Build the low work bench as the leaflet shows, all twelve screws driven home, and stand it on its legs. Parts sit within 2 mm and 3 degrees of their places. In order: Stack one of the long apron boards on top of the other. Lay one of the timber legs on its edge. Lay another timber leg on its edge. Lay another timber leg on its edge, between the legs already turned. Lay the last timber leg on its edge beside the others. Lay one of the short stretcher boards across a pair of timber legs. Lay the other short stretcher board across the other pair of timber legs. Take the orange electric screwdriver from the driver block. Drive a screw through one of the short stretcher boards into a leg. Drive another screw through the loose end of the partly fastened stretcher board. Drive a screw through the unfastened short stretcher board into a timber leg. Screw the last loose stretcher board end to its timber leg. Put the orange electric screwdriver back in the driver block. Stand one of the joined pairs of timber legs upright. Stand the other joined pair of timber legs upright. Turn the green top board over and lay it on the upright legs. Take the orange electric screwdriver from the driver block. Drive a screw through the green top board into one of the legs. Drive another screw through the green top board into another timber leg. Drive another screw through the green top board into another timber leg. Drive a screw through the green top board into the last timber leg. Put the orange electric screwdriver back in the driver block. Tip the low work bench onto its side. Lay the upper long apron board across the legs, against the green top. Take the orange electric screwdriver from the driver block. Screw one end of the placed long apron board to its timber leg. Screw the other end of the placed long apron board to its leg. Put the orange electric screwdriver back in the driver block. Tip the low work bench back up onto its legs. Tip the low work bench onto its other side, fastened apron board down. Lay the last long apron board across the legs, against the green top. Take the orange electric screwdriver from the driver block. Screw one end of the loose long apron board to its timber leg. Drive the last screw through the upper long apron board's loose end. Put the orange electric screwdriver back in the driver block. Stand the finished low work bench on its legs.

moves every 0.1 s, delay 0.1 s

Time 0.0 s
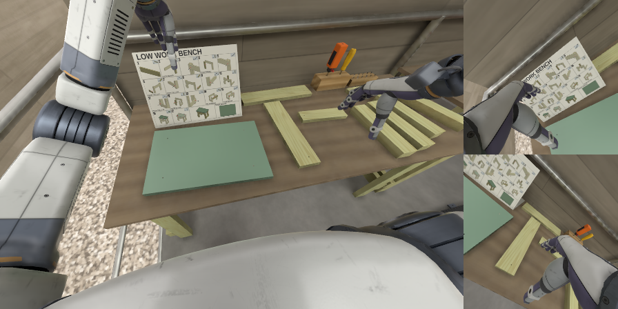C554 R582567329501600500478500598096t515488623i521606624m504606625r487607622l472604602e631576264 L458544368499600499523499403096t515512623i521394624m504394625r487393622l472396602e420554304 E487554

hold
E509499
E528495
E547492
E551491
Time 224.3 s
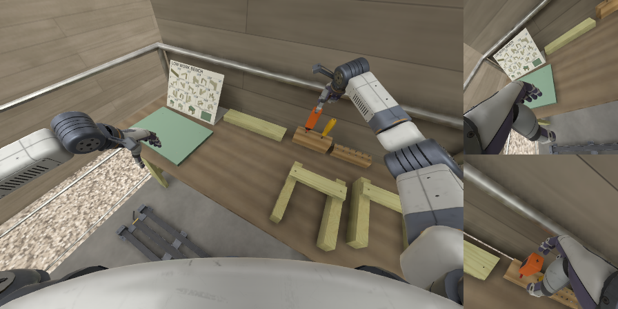C552 R599603404492599505553500585073t515503624i524590625m507591625r490540566l478539560e606571299 L426606334499600499476499403082t515502625i521405626m504405626r488405622l472406607e361564252 E500552

R510519513500502500500
R508522511
R504523506
R503525502
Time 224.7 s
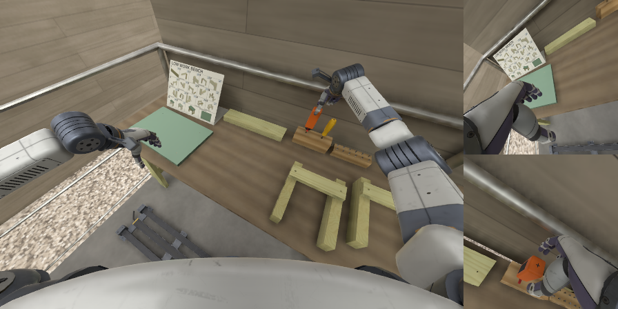C552 R602609408491599505555501584073t515503624i524590625m507591625r490540566l478539560e602572302 L426606334499600499476499403082t515502625i521405626m504405626r488405622l472406607e361564252 E500552

R502527500 L500500499
R501527499
R500526499
R499523500
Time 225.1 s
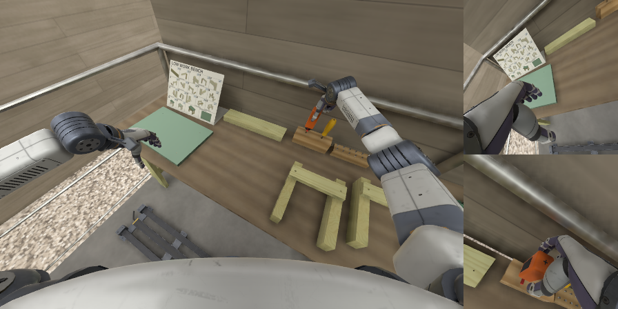C552 R603620409492600505555500584073t515503624i524590625m507591625r490540566l478539560e600576302 L426606334499600499476499403082t515502625i521405626m504405626r488405622l472406607e361564252 E500552

R499519500
R500514500
R500509500
hold
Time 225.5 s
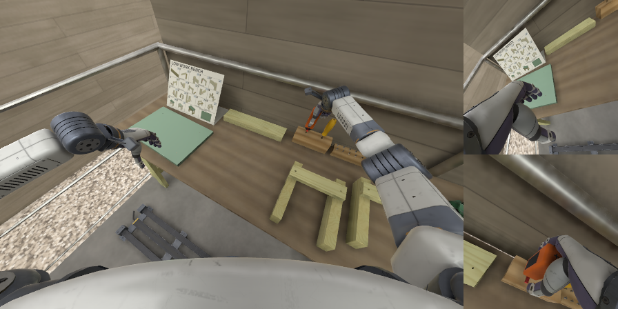C552 R603628408491599505555500584073t515503624i524590625m507591625r490540566l478539560e599579301 L426606334499600499476499403082t515502625i521405626m504405626r488405622l472406607e361564252 E500552

R500502500
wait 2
R500501500
Ri500489500m500488500
hold
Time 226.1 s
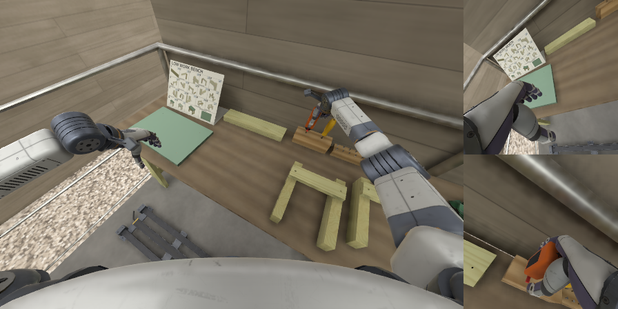C552 R603629409492600505555500584073t515503624i524590625m507591625r490540566l478539560e599579301 L426606334499600499476499403082t515502625i521405626m504405626r488405622l472406607e361564252 E500552

Ri500489500m500488500
Ri500488500m500488500
Rt500513500i500496499m500496499r500500499l500500499
Rt502532497i499491498m499491497r500500497l501500497
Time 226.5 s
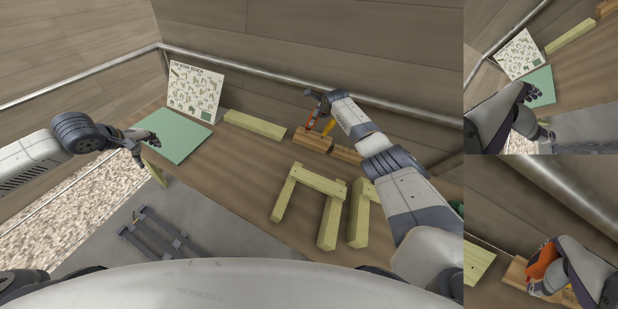C552 R603629409492600505555500584058t515503624i524576626m506575625r490540566l478539560e599579301 L426606334499600499476499403082t515502625i521405626m504405626r488405622l472406607e361564252 E500552

Rt504548488i498483495m499483492
Rt503541487i498478494m499478491r500500497l501501497
Rt504541483i497472491m499473489r500500497l501500497
Rt504543481i497468490m499469488r500500497l500500498
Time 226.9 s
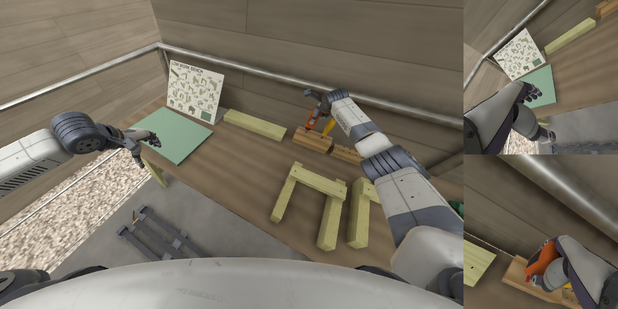C552 R603629409492600505555500584036t516522624i523573625m506573624r490540563l479539557e599579301 L426606334499600499476499403082t515502625i521405626m504405626r488405622l472406607e361564252 E500552

Rr500500497l500500498
Rt503541483i498471490m500472488r500501497l500500498
Rt502535487i498477493m500478491l500501498
R499500499t501527492i498482495m499481494r500501497l500501498
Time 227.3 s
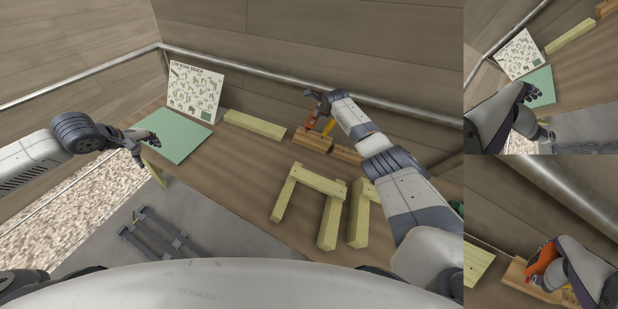C552 R603629409492600506555499584035t516521624i524571625m506571625r490540559l479540554e599579301 L426606334499600499476499403082t515502625i521405626m504405626r488405622l472406607e361564252 E500552

R499496499t500519495i498486496m499485495l500501498
R498491499t500511498i498490498m499489497r500501497l500501498
R498482499t499505499i499493499m500492498l500501498
R498472499t499504499i499494499m499493498r499502499l500501499e506488501
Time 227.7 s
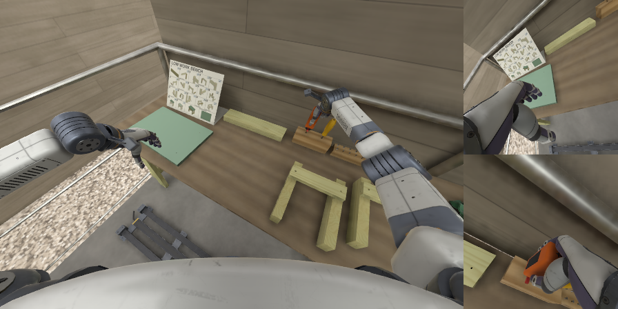C552 R603628408492600506555500584037t515519624i524571626m507572626r490541556l478541551e599579300 L426606334499600499476499403082t515502625i521405626m504405626r488405622l472406607e361564251 E500552

R499465499t500509499i499490498m499489497e507484502
R500460498t501516497i498485496m499484494r500501501l501500501
R500463499t502528493i498480494m499480492
R499470499t502530492i498480493m499480491
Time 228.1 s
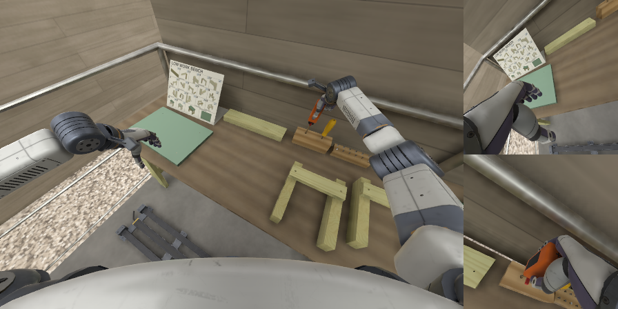C552 R603616408492600506555499584037t515518624i524570626m506570626r490543555l478542550e602574301 L426606334499600499476499403082t515502625i521405626m504405626r488405622l472406607e361564251 E500552

R500483499i498482494m500481492
R500492500499500500500t502528493i498483495m500482493
Rt502525494i498484495m500483493
Rt502522495i498488496m499487495
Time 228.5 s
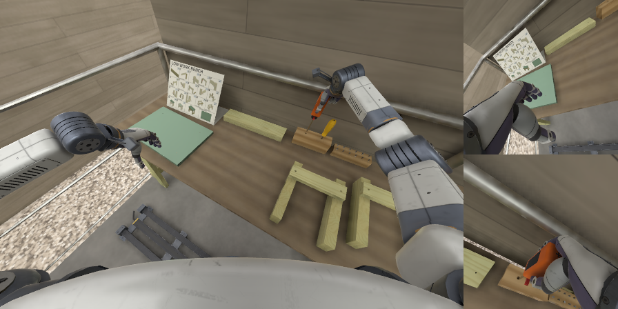C552 R603608408492600505555500584036t515518624i524568625m507569626r490543556l479542551e603571302 L426606334499600499476499403082t515502625i521405626m504405626r488405622l472406607e361564252 E500552

Rt501518497i498490497m499489496
Rt501517500i497490500m497488500
Rt501519500i498489499m498481491
Ri498488499
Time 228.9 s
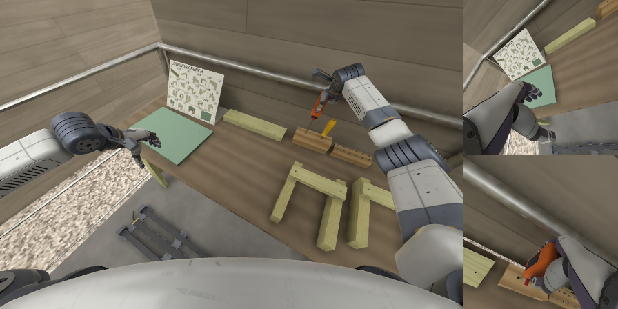C552 R603609408492600505555501584037t515518625i523569626m505570627r490543556l479542551e602571302 L426606334499600499476499403082t515502625i521405626m504405626r488405622l472406607e361564251 E500552

Rt500519499i499489499
R500499500501500500500m501483491
Rt499519498
Rt498519498
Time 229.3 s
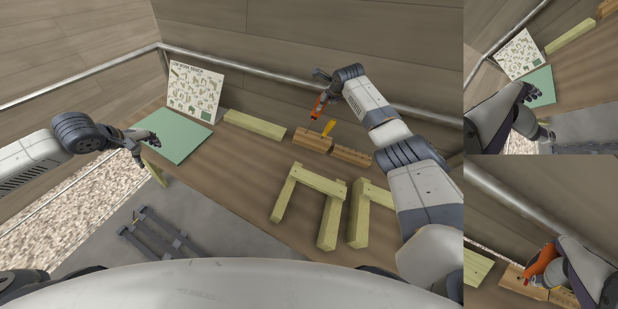C552 R603609408492600505555500584037t515517627i522569628m503568626r490543556l479542551e602571302 L426606334499600499476499403082t515502625i521405626m504405626r488405622l472406607e361564251 E500552

hold
hold
hold
R498493498501500499500
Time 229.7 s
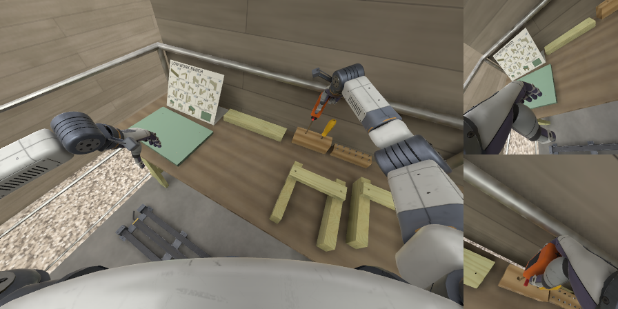C552 R603609408492600506555500584037t514517627i521569628m502568626r490543556l479542551e602571302 L426606334499600499476499403082t515502625i521405626m504405626r488405622l472406607e361564251 E500552

R497486496502500498500
R495476491503500498500
R493468487503501498500
R488460480503500498500
